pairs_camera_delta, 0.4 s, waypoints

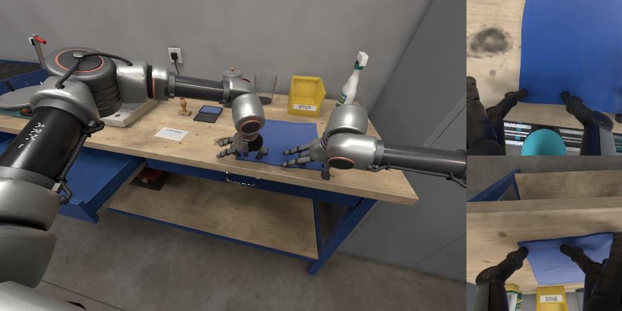R 279 29 632, 8 42 90, -98 -13 15, 52, tips 0 -36 145, 23 103 129, 0 34 146, -23 99 132. L 54 -1 667, 7 42 90, 98 13 -14, 54, tips 0 37 145, 23 -102 129, 0 -35 147, -23 -102 129. Base. Camera 602, 0 -76 -65

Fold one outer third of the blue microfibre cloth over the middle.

R: position x=-5 y=+2 z=+3 rotation rx=-0.2 ry=+0.1 rz=-0.2 grip=-41 thumb thumb_x=+0 thumb_y=+18 thumb_z=-3 index index_x=+0 index_y=-9 index_z=+8 middle middle_x=+0 middle_y=-24 middle_z=-5 ring ring_x=+0 ring_y=-9 ring_z=+6 | L: position x=+6 y=+3 z=+2 rotation rx=-0.2 ry=+0.1 rz=+0.0 grip=-42 thumb thumb_x=+0 thumb_y=-19 thumb_z=-3 index index_x=+0 index_y=+9 index_z=+8 middle middle_x=+0 middle_y=+26 middle_z=-6 ring ring_x=+0 ring_y=+9 ring_z=+8 | base forward=+0 left=+0 turn_left=+0.0
